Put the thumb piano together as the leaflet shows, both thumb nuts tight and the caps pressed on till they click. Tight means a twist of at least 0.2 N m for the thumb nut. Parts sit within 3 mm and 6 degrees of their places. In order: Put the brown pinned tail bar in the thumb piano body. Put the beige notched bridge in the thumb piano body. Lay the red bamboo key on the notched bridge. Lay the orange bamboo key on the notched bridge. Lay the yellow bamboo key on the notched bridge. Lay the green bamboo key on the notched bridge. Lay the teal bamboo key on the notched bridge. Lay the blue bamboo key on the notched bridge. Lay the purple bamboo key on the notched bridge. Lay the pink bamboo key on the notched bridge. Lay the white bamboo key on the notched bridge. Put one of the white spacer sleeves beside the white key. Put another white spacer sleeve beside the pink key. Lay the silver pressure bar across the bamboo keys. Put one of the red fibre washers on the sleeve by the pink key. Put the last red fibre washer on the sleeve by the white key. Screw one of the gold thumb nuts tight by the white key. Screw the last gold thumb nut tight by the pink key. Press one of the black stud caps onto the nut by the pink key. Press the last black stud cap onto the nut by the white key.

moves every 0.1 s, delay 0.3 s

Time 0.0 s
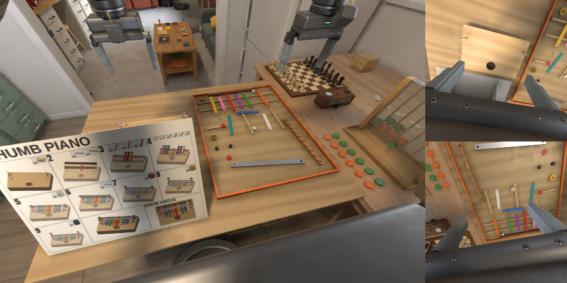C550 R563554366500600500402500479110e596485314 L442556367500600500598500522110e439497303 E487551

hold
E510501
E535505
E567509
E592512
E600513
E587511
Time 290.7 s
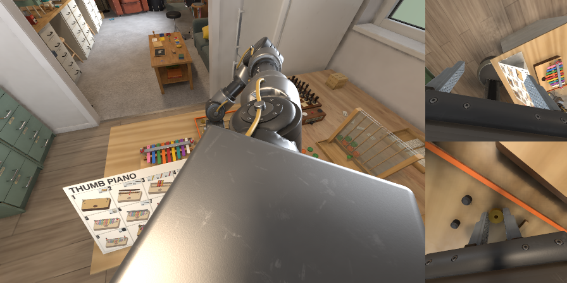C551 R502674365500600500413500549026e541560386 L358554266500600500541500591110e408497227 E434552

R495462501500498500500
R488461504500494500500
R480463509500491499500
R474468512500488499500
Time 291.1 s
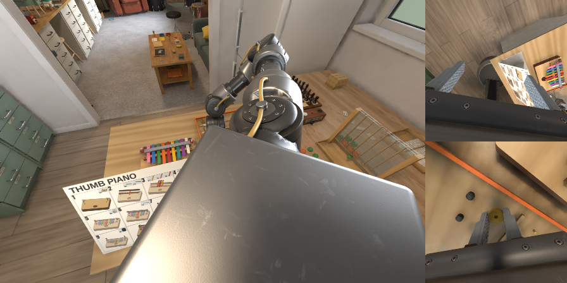C551 R502666365499600500413499549026e545556385 L358554266500600500541500591110e408497227 E434552

R470473514500486499500
R467480516500486500500
R464486517500486500500
R465494516501488500500
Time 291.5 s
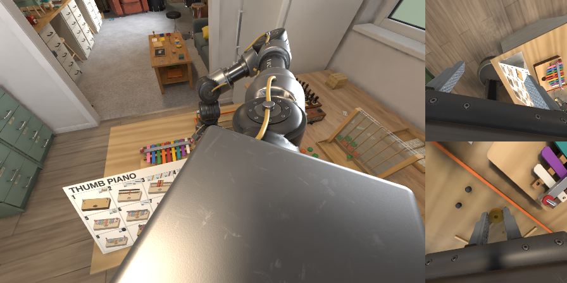C551 R495651368499600500407499538026e546553386 L358554266500600500541500591110e408497227 E434552

R468499514501490500500e469499504
R476501511500492500500e476498503
R483500508500494500500
R492500504
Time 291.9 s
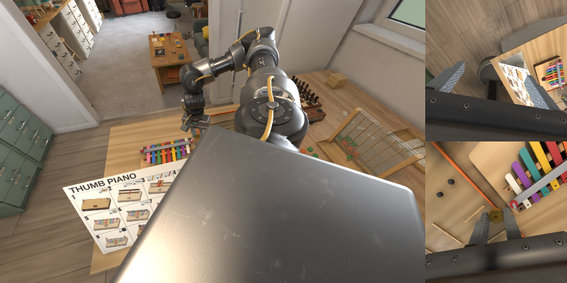C551 R481645375500600500402500519026e535552388 L358554266500600500541500591110e408497227 E434552

R497499501
hold
hold
hold
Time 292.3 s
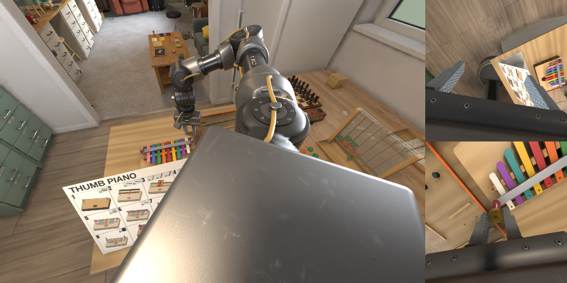C551 R473645379500600500401500511026e527552389 L358554266500600500541500591110e408496227 E434552

R500505500
R500509501
R500511501
R500510501
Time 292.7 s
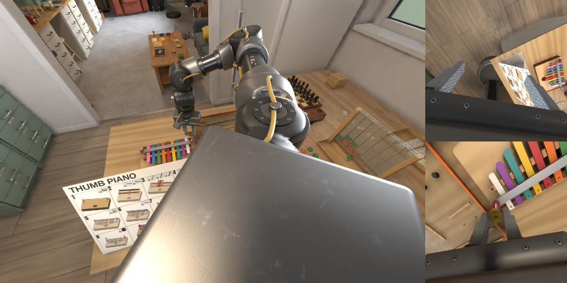C551 R473645379500600500401500511026e527552389 L358554266500600500541500591110e408496227 E434552

R500509501
R500506501
R499503500
hold
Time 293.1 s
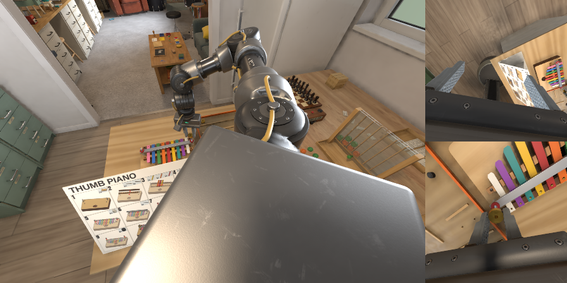C551 R473649379500600500401500511026e526553389 L358554266500600500541500591110e408496227 E434552

hold
hold
R501500500
R502500500
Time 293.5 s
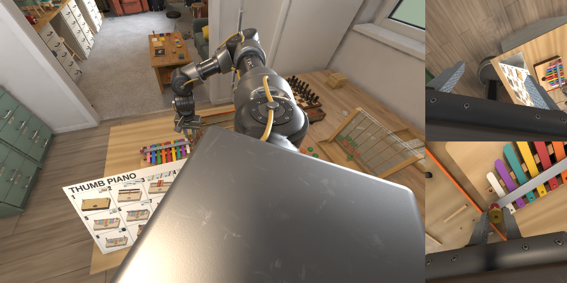C551 R472651379500600500401500511026e525554389 L358554266500600500541500591110e408496227 E434552

hold
hold
hold
hold
hold
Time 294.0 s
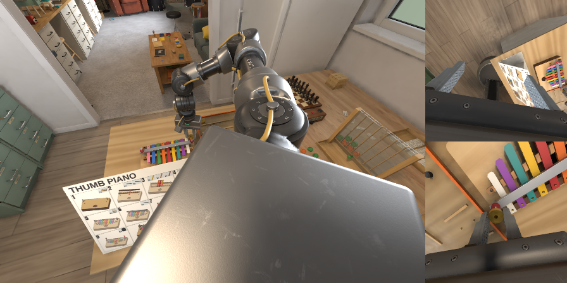C551 R473651379500600500401500511026e526554389 L358554266500600500541500591110e408496227 E434552

hold
R501501499
hold
R501502500
hold
R500501500
R500502500
hold
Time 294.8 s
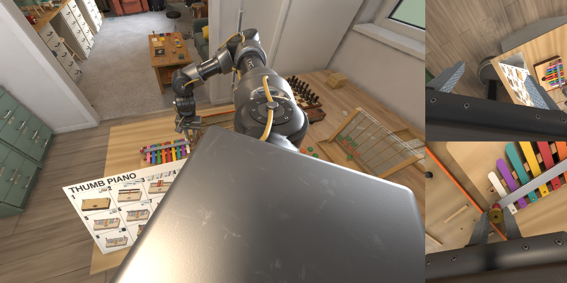C551 R473652379500600500401500511026e526554389 L358554266500600500541500591110e408496227 E434552

R500502500
hold
hold
hold
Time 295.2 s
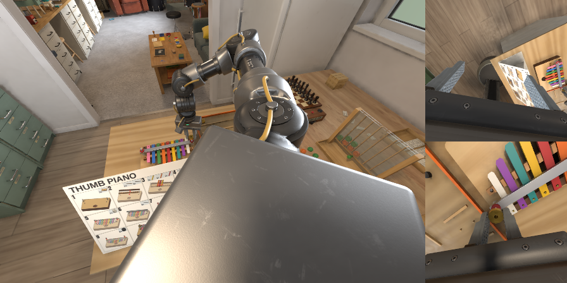C551 R473652379500600500401500511026e526554389 L358554266500600500541500591110e408496227 E434552

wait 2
R500501500
hold
R500502500
hold
R500501499
hold
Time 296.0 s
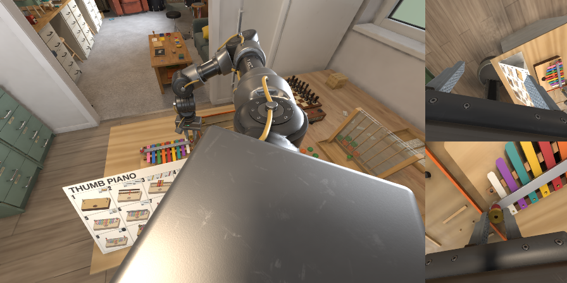C551 R473653379500600500401500511026e525555389 L358554266500600500541500591110e408496227 E434552

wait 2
R500500500
R500501500
R500502500
hold
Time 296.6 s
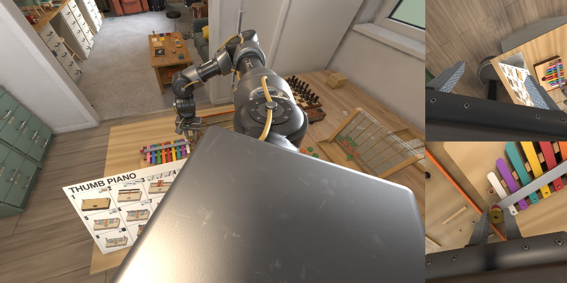C551 R473654379500600500401500511026e525555389 L358554266500600500541500591110e408496227 E434552

R500501500
hold
hold
hold
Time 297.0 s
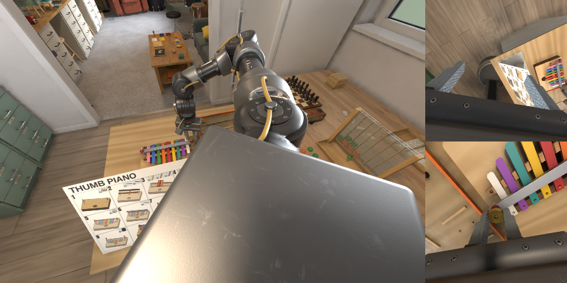C551 R473654379500600500401500511026e525555389 L358554266500600500541500591110e408496227 E434552

hold
R500500500
R500501500
R500502500
hold
R500501499
hold
